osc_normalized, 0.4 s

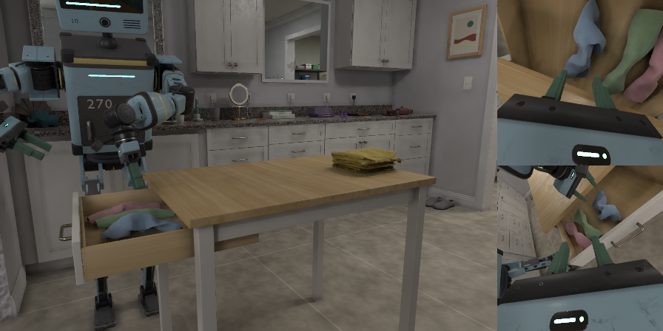R 510 -239 890, 10 83 -55, 88 -33 -34, 43. L 616 -1 785, 26 14 -96, -97 0 -26, 48. Base. Camera 1630 -150 1017, -87 45 -18, 46 89 -1

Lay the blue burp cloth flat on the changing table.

[0.000, 0.000, 0.000, 0.000, 0.000, 0.000, 0.23, 0.029, -0.006, -0.187, -0.052, -0.020, -0.024, 0.19, 0.000, 0.000, 0.000]
